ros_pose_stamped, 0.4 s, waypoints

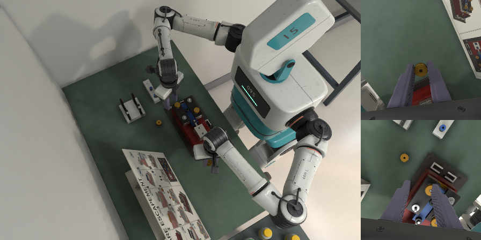R 388 -194 987, 0 0 -100, -90 -43 0, 42. L 379 116 979, 0 0 -100, 94 -34 0, 25. Base. Camera 632 372 2118, -19 -38 -91, -88 48 -1
right_pose: {position: {x: 0.3877, y: -0.1936, z: 0.9871}, orientation: {x: 0.844, y: -0.536, z: 0.000, w: 0.001}}
right_gripper: {position: 0.0418}
left_pose: {position: {x: 0.3794, y: 0.1159, z: 0.9787}, orientation: {x: 0.819, y: 0.573, z: 0.003, w: 0.000}}
left_gripper: {position: 0.0247}
base: {forward: 0.0000, left: 0.0000, turn_left: 0.000}

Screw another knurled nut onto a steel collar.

right_pose: {position: {x: 0.4350, y: -0.1991, z: 0.9761}, orientation: {x: 0.942, y: -0.336, z: 0.000, w: 0.000}}
left_pose: {position: {x: 0.3795, y: 0.1160, z: 0.9781}, orientation: {x: 0.819, y: 0.573, z: 0.003, w: 0.000}}
left_gripper: {position: 0.0000}
base: {forward: 0.0001, left: 0.0000, turn_left: 0.000}
